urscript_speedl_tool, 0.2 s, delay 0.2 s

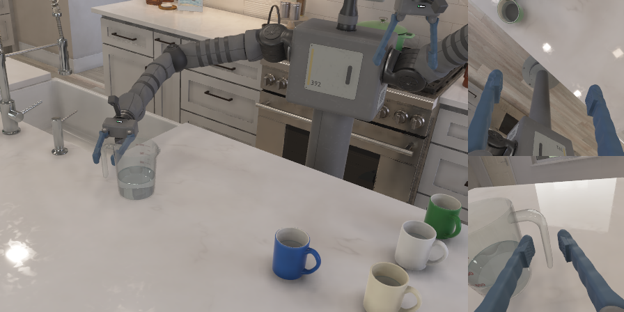R -321 701 1267, -12 21 -97, -99 2 13, 36. L 445 360 1219, -1 100 0, -100 -1 1, 124. Camera 789, 3 47 88, 100 -6 0

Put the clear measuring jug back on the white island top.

speedl(in_tool([0.110, -0.003, -0.119, 0.00, 0.00, 0.00]), a=5) # right
rq_move(181) # right
speedl(in_tool([0.000, 0.000, 0.000, 0.00, 0.00, 0.00]), a=5) # left
rq_move(0) # left
